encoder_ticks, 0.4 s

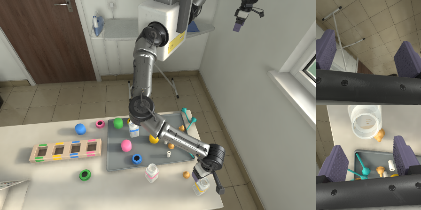R joints 58 62 -66 71 78 -80 39, 538 -539 148, 0 1 -100, -52 -85 0, 73. L joints -16 116 26 130 115 -81 47, 355 346 429, 0 0 -100, 0 -100 0, 94. Torso joints 402. Base. Camera 482 -913 940, -31 58 -76, 85 52 5
2705,2752,1293,2859,2936,1133,2489,73,1867,3367,2349,3526,3353,1131,2588,94,402,0,0,2048

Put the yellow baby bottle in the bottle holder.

2700,2750,1292,2856,2934,1139,2488,72,1867,3367,2349,3526,3353,1131,2588,94,402,0,0,2048
